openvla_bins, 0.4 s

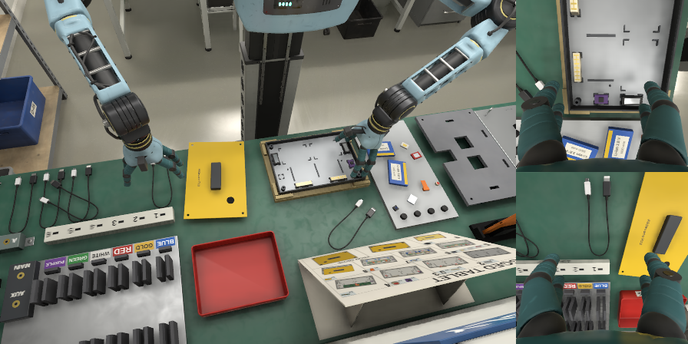R -265 1 790, -5 51 86, 98 -15 14, 112, tips 19 -66 131, 19 66 131, -19 66 131, -19 -66 131. L 279 -50 930, -27 53 80, -21 -84 49, 112, tips 19 65 131, 19 -66 131, -19 -66 131, -19 65 131. Base. Camera 1631, 5 -51 -86

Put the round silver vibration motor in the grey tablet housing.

128 128 128 128 128 128 255 128 128 128 128 128 128 128 128 128 128 128 128 155 124 106 129 122 117 222 128 119 128 128 138 128 128 138 128 128 119 128 128 128 128
